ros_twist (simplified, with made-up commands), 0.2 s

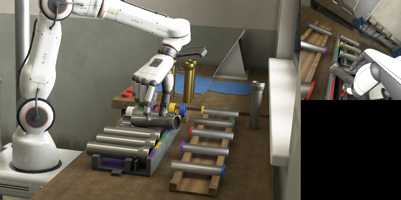R 437 95 80, 0 0 -100, -41 -91 0, 31, tips 21 30 177, 22 103 178, 9 62 106, -14 57 93, -30 56 84. Camera 750 -1450 495, -20 95 -23, 97 22 5

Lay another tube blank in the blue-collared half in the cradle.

twist: {linear: {x: -0.002, y: 0.000, z: -0.023}, angular: {x: 0.00, y: 0.00, z: 0.00}}
gripper: {position: 0.031}
thumb: {thumb_x: 0.000, thumb_y: 0.000, thumb_z: 0.000}
index: {index_x: 0.000, index_y: 0.000, index_z: 0.000}
middle: {middle_x: 0.000, middle_y: 0.000, middle_z: 0.000}
ring: {ring_x: 0.000, ring_y: 0.000, ring_z: 0.000}
little: {little_x: 0.000, little_y: 0.000, little_z: 0.000}
